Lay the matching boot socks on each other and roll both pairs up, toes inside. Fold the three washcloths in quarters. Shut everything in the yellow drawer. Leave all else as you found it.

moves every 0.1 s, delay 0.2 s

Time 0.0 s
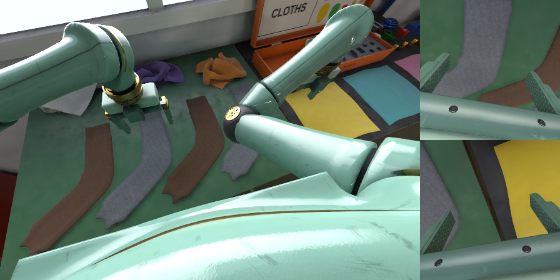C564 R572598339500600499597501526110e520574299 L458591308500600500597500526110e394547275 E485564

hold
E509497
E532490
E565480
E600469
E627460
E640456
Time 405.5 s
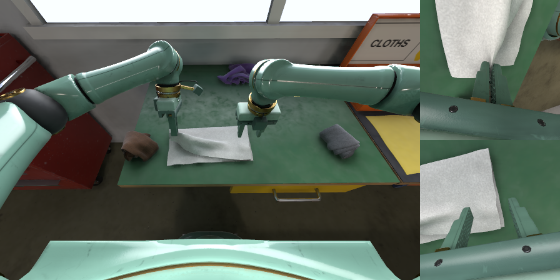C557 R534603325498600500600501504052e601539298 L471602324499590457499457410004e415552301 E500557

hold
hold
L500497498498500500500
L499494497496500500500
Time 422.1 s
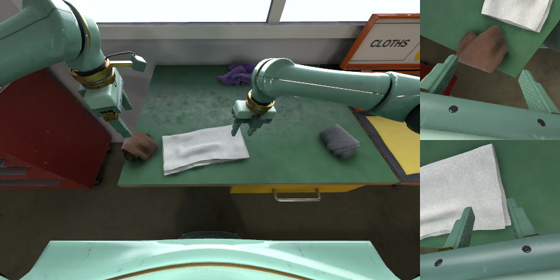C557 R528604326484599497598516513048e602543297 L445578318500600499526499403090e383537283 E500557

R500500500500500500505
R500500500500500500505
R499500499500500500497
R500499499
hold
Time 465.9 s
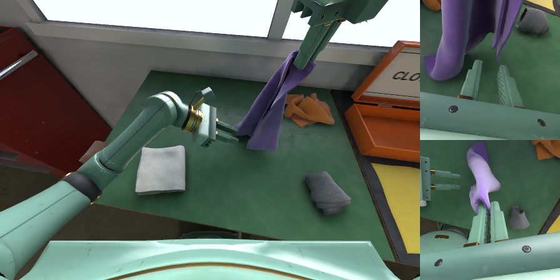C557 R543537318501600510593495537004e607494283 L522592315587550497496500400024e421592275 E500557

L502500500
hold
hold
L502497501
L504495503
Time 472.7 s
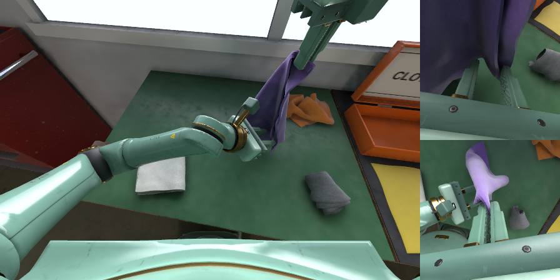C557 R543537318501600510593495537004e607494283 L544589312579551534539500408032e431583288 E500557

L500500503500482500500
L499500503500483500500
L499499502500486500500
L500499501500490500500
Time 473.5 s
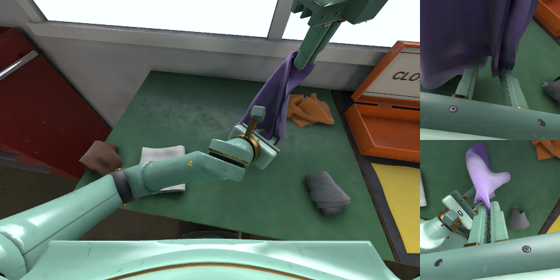C557 R543537318501600510593495537004e607494283 L544589314563550559568501427032e444594278 E500557

L500500500
hold
hold
hold
hold
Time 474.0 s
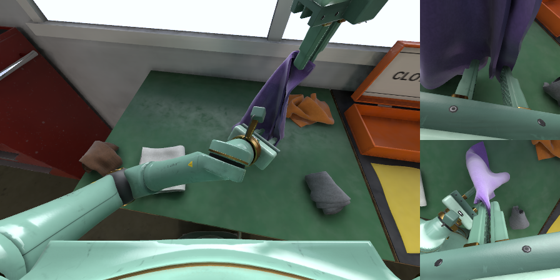C557 R543537318501600510593495537004e607494283 L544589314563550559568501427032e445594278 E500557

hold
hold
hold
hold
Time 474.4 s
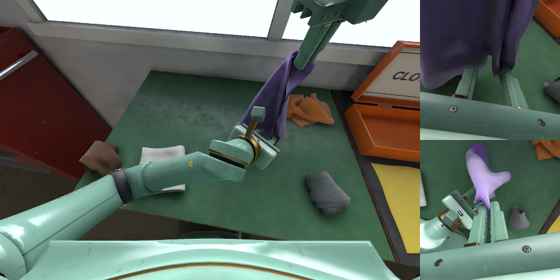C557 R543537318501600510593495537004e607494283 L544589314563550559568501427032e445594278 E500557

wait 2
L501500499500500500492
L503500500500500500477
L504501500
L504501501500500500495e502498504
L503501500
L502501500
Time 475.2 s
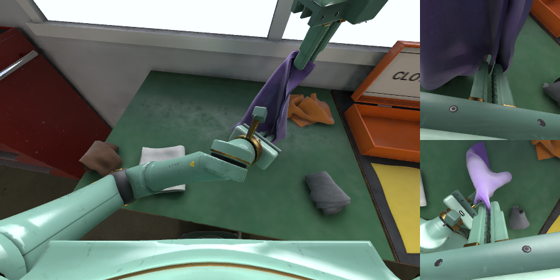C557 R543537318501600510593495537004e607494283 L545589314563550559568501427007e445594278 E500557

L501500500
hold
hold
hold
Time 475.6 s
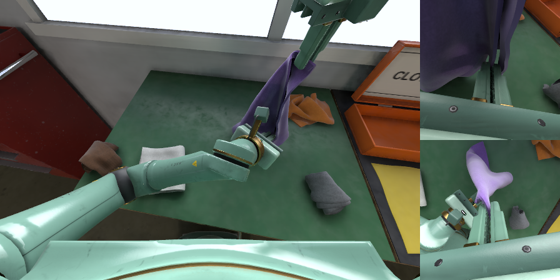C557 R543536318501600510593495537004e607494283 L546589315563550559568501427003e446593279 E500557

hold
R499500499500498500500 L496497500499503501500
R498500498501496499500 L492493500498507502500
R497500497501493498500 L486488500497511503500
R496500496502490498500 L482485500496513505500
R496500495502489498500 L481484499496514506500
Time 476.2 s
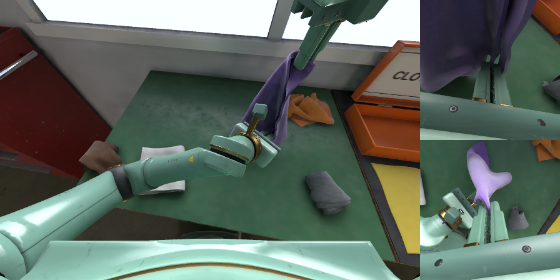C557 R543537318502599510592494540004e607494283 L545588315565552556565501424003e444591280 E500557

R497500495502490498500 L481485499496514506500
R497500496501490497500e499504504 L480484500496513506500
R496500496501489497500 L480482501496512508500
R496500495502489497500 L480481501496511510500
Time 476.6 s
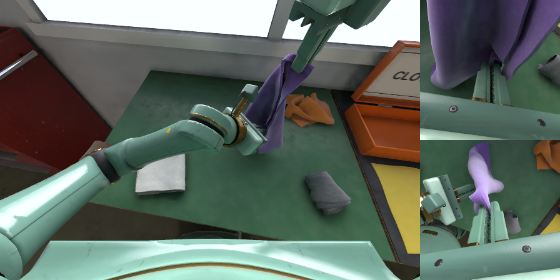C557 R542537316503599513585490552004e607495283 L537582314570559540549501413003e434583288 E500557

R497500495502489498500 L480481500497510512500
R497500495502489498500 L479480500497510512500
R496501495502489498500 L478480501496510513500
R496500496502489498500 L479480501496509513500
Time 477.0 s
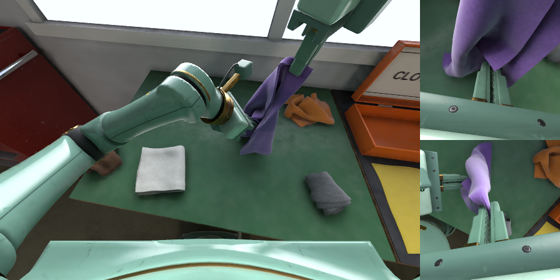C557 R540537314504599516575486565004e606496285 L528575314567570526535502406003e428570297 E500557

R496500495502489498500 L478480501497509513500
R497500495502490498500 L479480500497509512500
R496500495502489497500 L478480500497509512500
R496500495502489497500 L477480500497508513500
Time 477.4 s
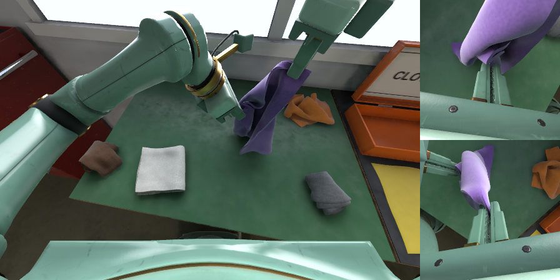C557 R539537313504598520563482575004e606497286 L519567315556582514522502402003e424554303 E500557

R496500496501490498500 L476481498499507513500
R497500495501490498500 L475482496502505514500
R497500495502489498500 L474483495505502515500
R496500495502489498500 L475483494506501514500
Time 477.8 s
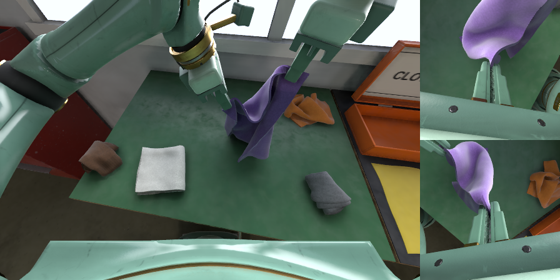C557 R537538311505597523551478583004e605497286 L510559315542591506510502400003e421539306 E500557

R496500496502489498500 L474483493507501514500
R496500496502489497500 L474483493507501515500
R496500496502489497500 L474482493507501515500
R496500495502490498500 L473482493506501514500e496466490
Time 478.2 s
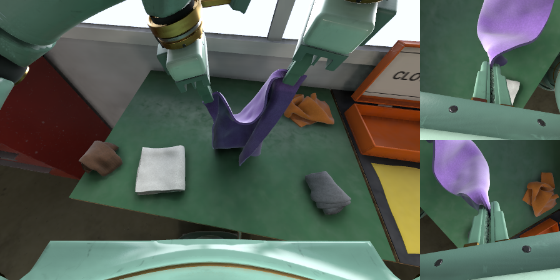C557 R536538309504596526536474590004e605498287 L499552312523597512506511401003e418522304 E500557

R496501495502490498500e500507505 L472482493506501514500
R496501496502489498500 L473482493507501515500
R496501496502489497500 L474482493507501515500
R496500495502489497500 L474481492507501515500
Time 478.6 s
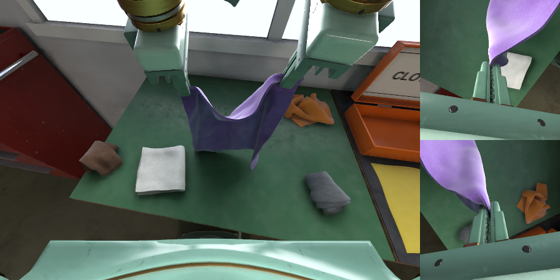C557 R534539308503595530522471593004e604500289 L487545310503598521501521402003e415508300 E500557

R496500495502490498500 L474482492506501514500
R498500497501492499500 L479486494505500511500e497471481
R499500498501494499500 L486490496504500508500e499478485
L493495498e500488491
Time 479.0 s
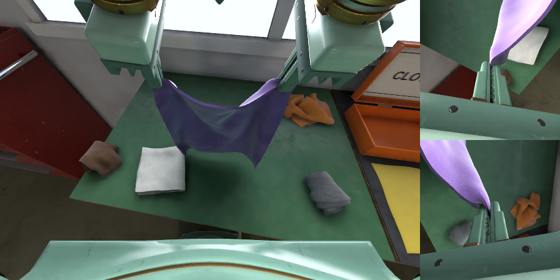C557 R532539306501595533506467594004e603501291 L476537307484594531494530405003e413494293 E500557

hold
L500499500
hold
hold
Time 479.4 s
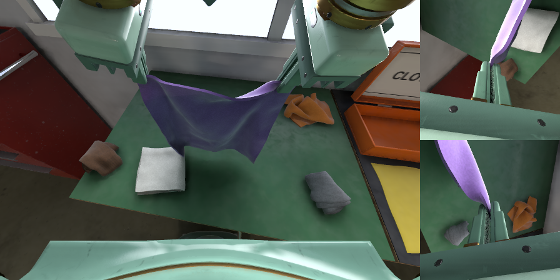C557 R532539306500594533501467594004e603502291 L473535306477591534492533406003e413488289 E500557

hold
hold
hold
hold
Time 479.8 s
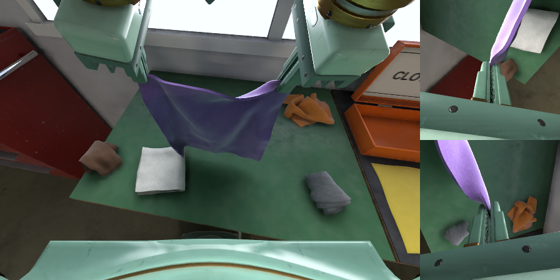C557 R532539306500594533501467594004e603502291 L473534306478591534492533406003e413488289 E500557

hold
hold
hold
hold
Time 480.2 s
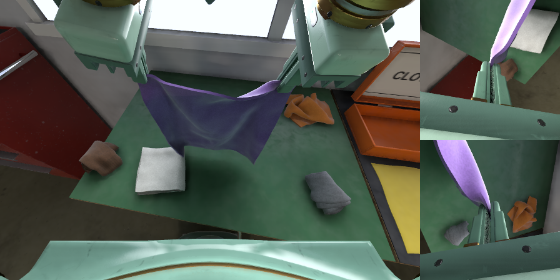C557 R532539306500594533501467594004e603502291 L473534306478591534492533406003e413488289 E500557

hold
hold
hold
hold
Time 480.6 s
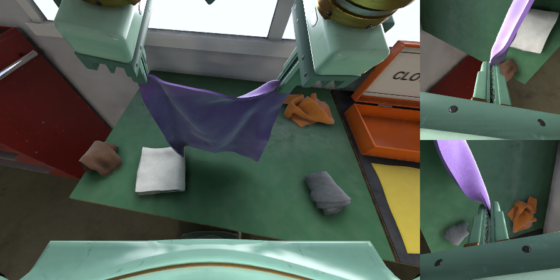C557 R532539306500594533501467594004e603502291 L473534306478591534492533406003e413488289 E500557

hold
hold
hold
hold
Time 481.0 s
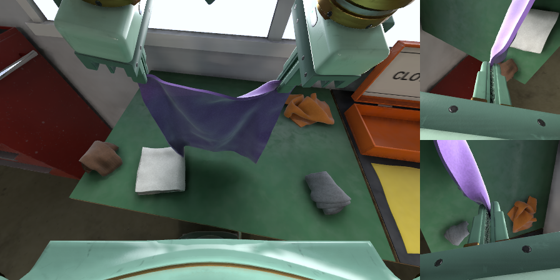C557 R532539306500594533501467594004e603502291 L473534306478591534492533406003e413488289 E500557

hold
B492498494
B477494483
R501498496 B463491472
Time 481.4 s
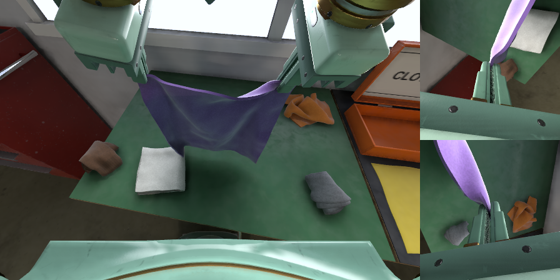C557 R532539306500594533501467594004e603502291 L473534306478591534492533406003e413488289 E500557

L502497494501500501500 B452490464
B446489460
B447489461
B453490465
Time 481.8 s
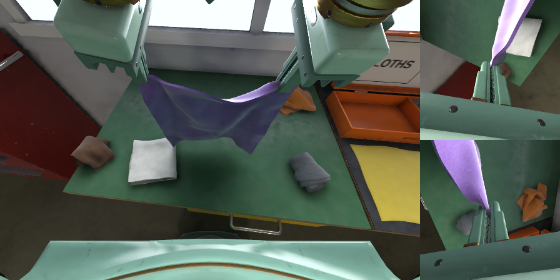C557 R532539306500594533501467594004e603502291 L473534306477591534492533406003e413488289 E500557

B465493473
B480496485
hold
hold
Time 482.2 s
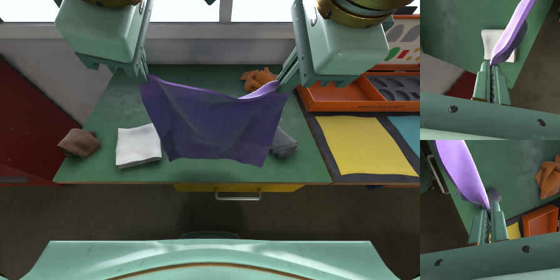C557 R532539306500594534500466594004e602502292 L472534306477591534492533406003e412488290 E500557

hold
hold
hold
hold
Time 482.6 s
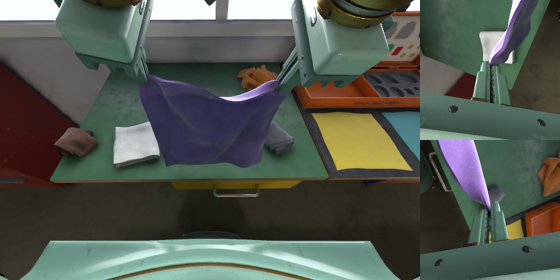C557 R532539306501594533500467594004e603502290 L473535306477591533492532406003e413488288 E500557

hold
hold
R502506499498500500500 L498506499498500500500
R503514501496500500500 L497513500495499500500
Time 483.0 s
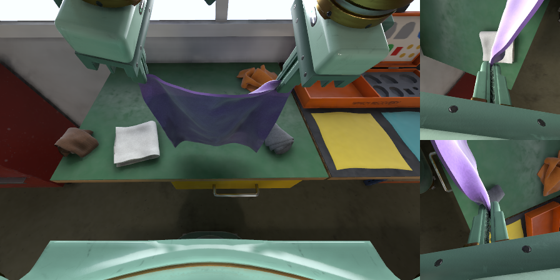C557 R532539306500594533500467594004e603502291 L473534306477591534492533406003e413488288 E500557

R504522503494500500500 L496520504493498500500
R504526504493500500500 L496523507491498501500
R503525507492500500500 L497523511491498501500
R502523510492500500500 L498522515493498500500
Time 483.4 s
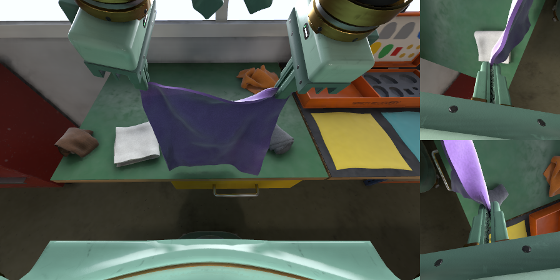C557 R533544306501596528500472596004e604506292 L471539306477593528493527404003e412491291 E500557

R501521515492500500500 L499520519494498500500
R500520519492500500500 L499518521494499500500
R500518522494500500500e495522508 L500517523496499500500e503523511
R500517523497500500500 L500517524497499499500e502523511
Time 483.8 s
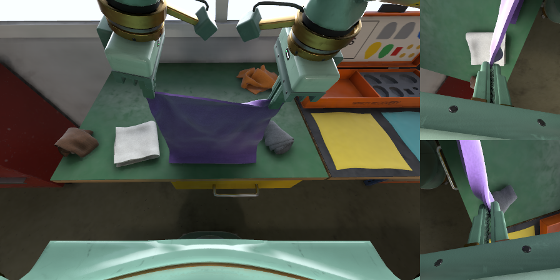C557 R534554311501599517500483599004e605515295 L470549312475596516496515401003e412499295 E500557

R499517523498500500500 L500517525498500500500e503522509
R499516523498500500500 L499516524498500500500e504520508
R500515523498500500500 L500515523498499500500e507519508
R500516523497500500500 L500516523498499500500
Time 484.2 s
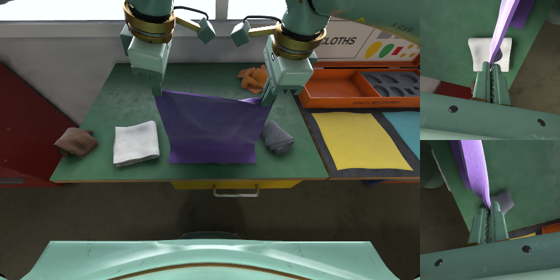C557 R534562320501600510500490600004e602523297 L470556322475596510497509400003e414508300 E500557

R500516523497500500500 L501517524498500500500
R500516523498500500500 L500516524498500500500
R500516523499500500500 L500516522
R500517522499500500500 L500517522500499500500
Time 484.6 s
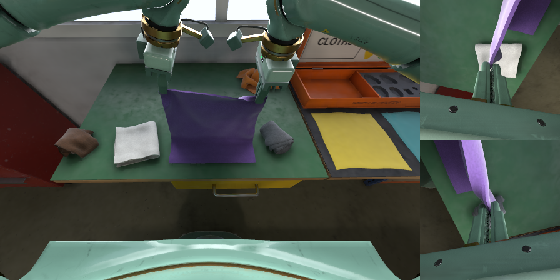C557 R534569331501600505500495600004e599530300 L470564333475597506498505400003e417517303 E500557

R500518522499500500500 L500519522499499500500
R500519522499500500500 L500519522
R500520522499500500500 L501519521499500499500
R499519521499500500500 L501518521
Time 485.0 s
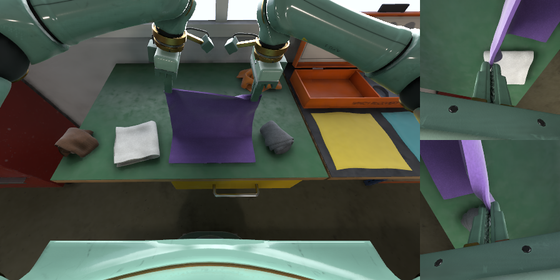C557 R534577340501600503500497600004e594536302 L470571343475597503499503400003e421524306 E500557

R499519521 L501518522499500500500
R500519521499500500500 L501518522e517520503
R500515517 L501515518500500500500e515517502
R499509512 L500509512e510511501
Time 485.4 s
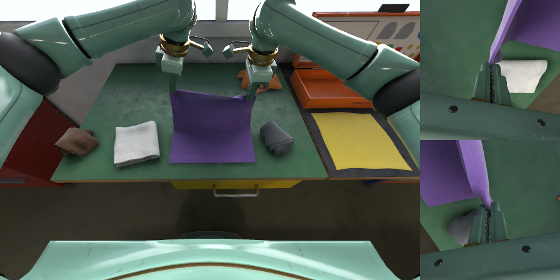C557 R534585349501600500500500600004e589542304 L470580352475597500500500400003e427532307 E500557

R499503505 L500503506
hold
hold
hold
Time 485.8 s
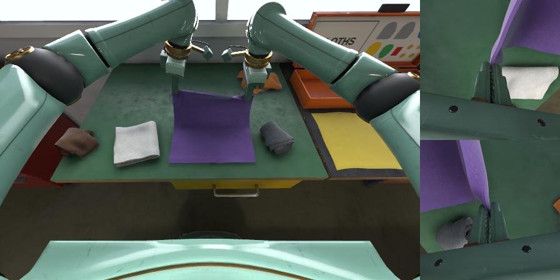C557 R534590355501600499500501600004e584545305 L470584358475597500500500400003e432537308 E500557

hold
hold
R500499495 L500499494
R500498489 L500498487501500499500
R500496483501500501500e511503496 L500497480503500499500
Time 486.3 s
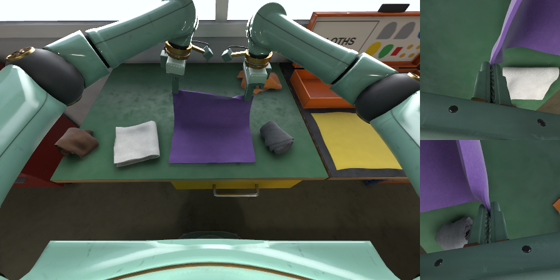C557 R534590355501600500500500600004e584545305 L470584357475597500500500400003e431537308 E500557

R500494480 L501497475503500499500
R501494479501499500500 L501496473503500499500
R500495480501499500500 L501496473503500498500
R500497480501500500500 L500499472503500498500
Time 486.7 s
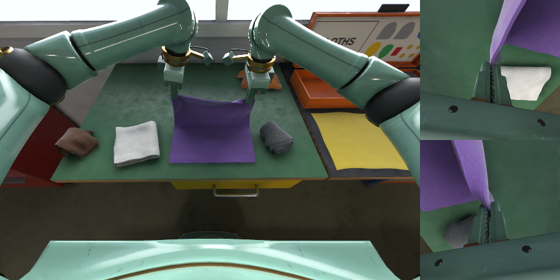C557 R534589348500600502500498600004e589546303 L470584349477597505499505400003e424536307 E500557

R500500480501500500500 L500502472503500498500
R500503480502499500500 L500504474504501498500
R500506481502500500500 L501507475505501498500
R500507481503500500500 L501510475505501497500e487511494
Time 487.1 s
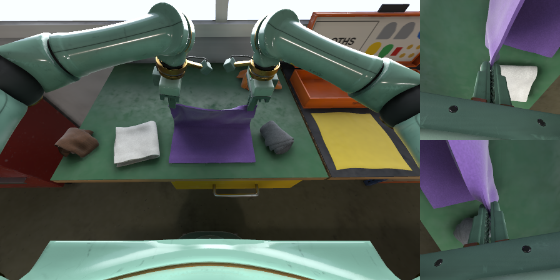C557 R534588340501600504499496600004e595545301 L471584338479597511499511401003e416535304 E500557

R500508482503500500500 L501512476505501497500e488513494
R500510482502500500500 L500512477505501497500e488512494
R500511482502500500500 L500513478505501497500e490512494
R500511483 L500515478505500497500e491513494
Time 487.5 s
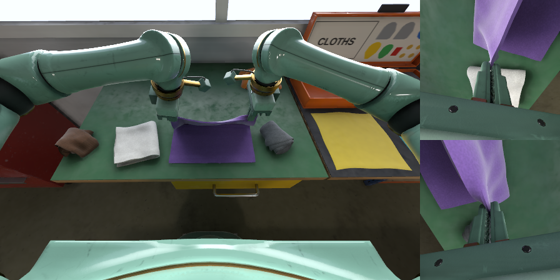C557 R534592332500600509499491600004e599547298 L471588328483597519498519402003e410539302 E500557

R500512484501500500500 L500516479505500498500e492514494
R501514485501500500500 L500518480504501498500
R501516485 L501519481504501497500
R500516485501500500500 L501519481504500497500
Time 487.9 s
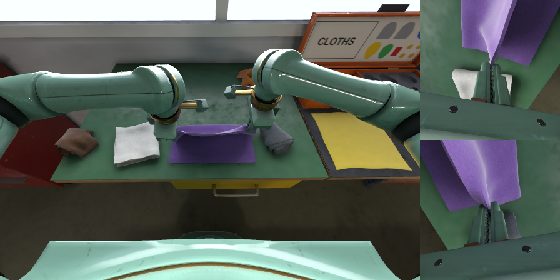C557 R534597325500599511499489599004e602551296 L471595319487596526498526404003e406544299 E500557

R500514486501500500500 L501518482504500497500
R500511489 L501515485504500498500
R500508492 L500511488503501498500
R500504496 L500505494
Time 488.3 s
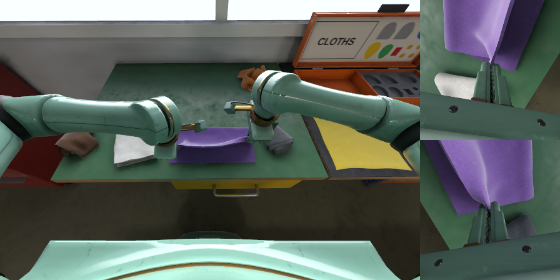C557 R534603320500599512499488599004e603555293 L472603312491594532499532405003e404551296 E500557

hold
R500500499
hold
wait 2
R500501498498500500509 L500502498
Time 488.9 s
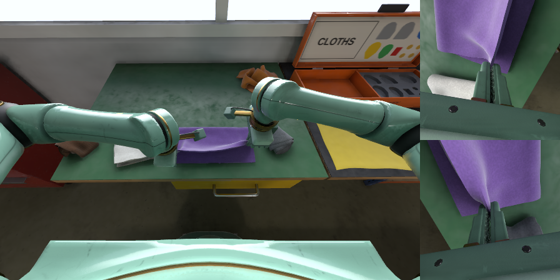C557 R534605318500599512499488599004e604557292 L472605310493594533499533406003e403554295 E500557

R500504496495500500490 L500506497
R500506494492500500500 L500509496500500499500
R500507492489500500500 L500511495
R499508492488500500500e495505502 L500511495501500498500
R500508492488500500500 L500511494
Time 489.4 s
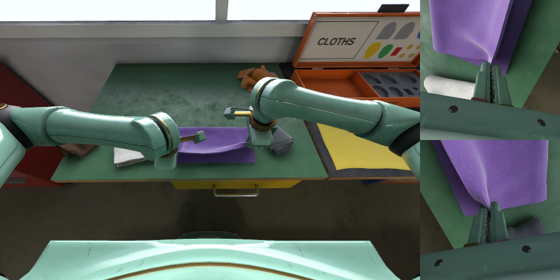C557 R534607317500600505499495600004e603557292 L472607309493594533499533406003e403556294 E500557

R500506493490500500500 L500509495
R500503495493500500500 L500506496500500499500
L500503498
R500500499
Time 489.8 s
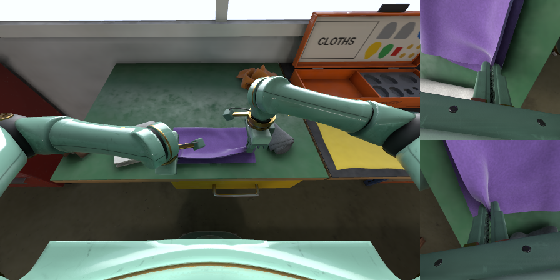C557 R534610313501599489499511599004e602558293 L472612307495594534499534406003e402560292 E500557

hold
hold
hold
R500499499500500500514 L500500499498500500514
R500499499501500500531 L500500499496500500521
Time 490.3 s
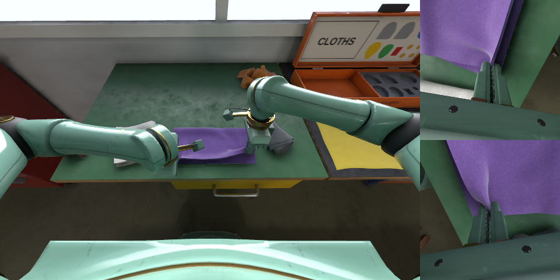C557 R534610313500599486499514599004e601558293 L472612306496594534500534406003e402560292 E500557

R500499498 L500499499495500499500
R500498497502500500520 L500497498494500499513
R500497497502500499500 L500497498493500499500
R500498497502500499520 L500497499493500499513
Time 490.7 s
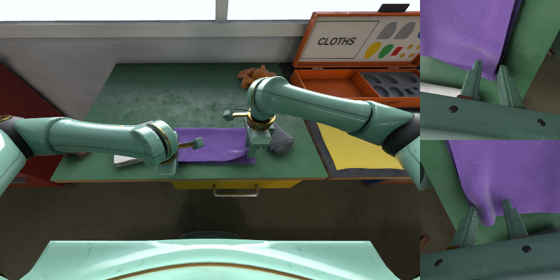C557 R534610312500599487499513599049e602558293 L472612306496596529500529404036e402560292 E500557

R500498497502500500500 L500497499493500498500
R500498497502500500508 L500497499493500498506
R500498498502500500500 L500498499494500499500
L501498499496500499500
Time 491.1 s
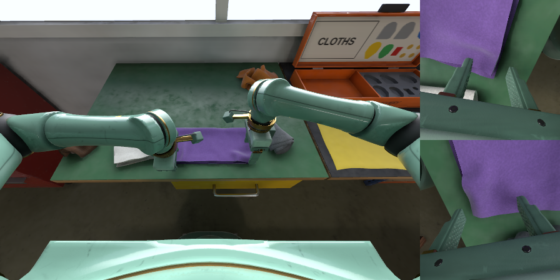C557 R534609311501600491499509600084e602557293 L472611306498598518500519402056e401558292 E500557

R500499499
hold
L499500499
hold
R500498500 L500499499
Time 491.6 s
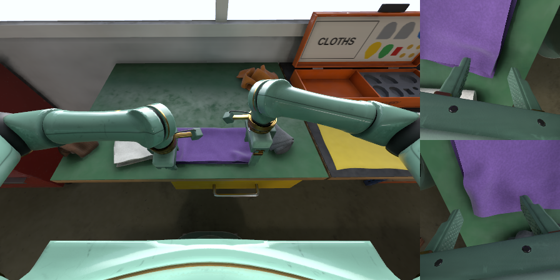C557 R534609311501600492499508600084e603557293 L472611305500599514500514401056e400557292 E500557

R500492500 L500492500
R500486500500501500503 L500484500
R500483501501506500500 L497478501
R500484503501511500490 L493475501500500500504
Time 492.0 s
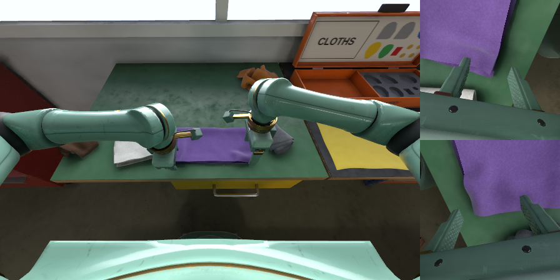C557 R534608311501600492499508600084e603556293 L472610305499599514500514401056e400556292 E500557

R500490505501515499500 L487476502e489484497
R500495507502518499496 L482478503e484486493
R500498508502519499500 L477481505e479487488
R500499508502519500496 L474483505499500501505e479488486
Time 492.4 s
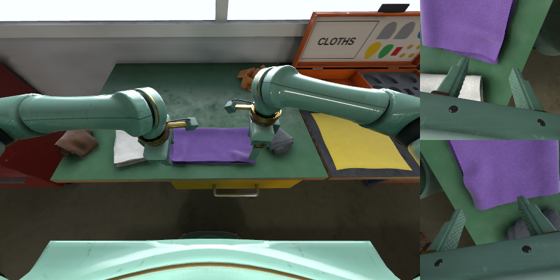C557 R534602313501600493513507599077e603551295 L469600306500599514500514401060e397549292 E500557

R500499508502519500500 L473483506
R501499507502519499496 L473482506500500500503
R500498507502519499500 L473482506
R500498507502519500495 L473482506500500500503
